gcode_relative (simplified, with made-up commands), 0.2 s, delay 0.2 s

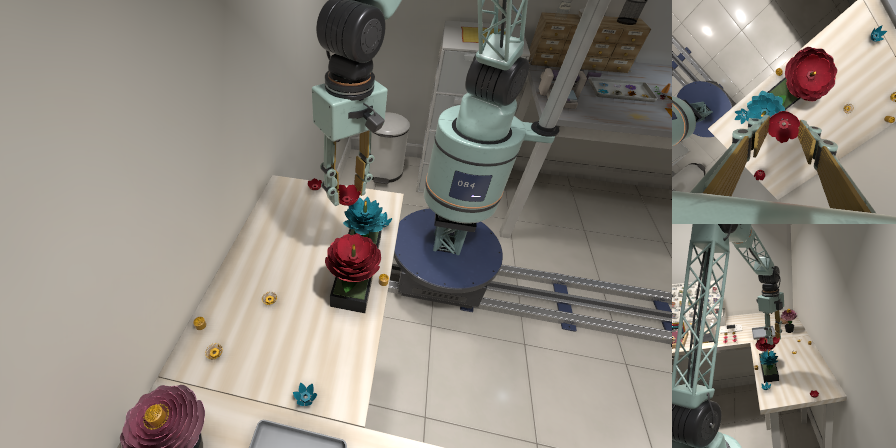R 611 -344 229, -1 -1 -100, 69 -72 0, 57. Base. Camera 1278 -208 788, -69 -17 -70, -23 97 0

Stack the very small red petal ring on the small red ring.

G91 G1 X30.8 Y9.9 Z0.0 A-0.1 B0.2 C-3.6 S52.3
